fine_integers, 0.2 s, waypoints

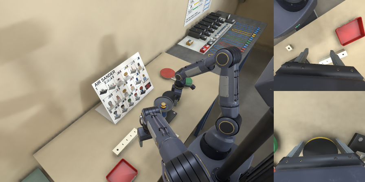R 415 -321 16, 0 0 -100, -38 93 0, 110. L 325 132 149, 0 0 -100, 57 82 0, 75. Base. Camera 89 508 969, 44 -54 -72, -77 -63 -1
41473,-32102,1603,6053,-30821,-35,11000,32461,13208,14902,-9316,-29989,33,7525,0,0,0

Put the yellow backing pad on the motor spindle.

41200,-32091,1631,5243,-30961,-42,11000,32434,13209,14911,-9317,-29992,33,7525,21,36,-5
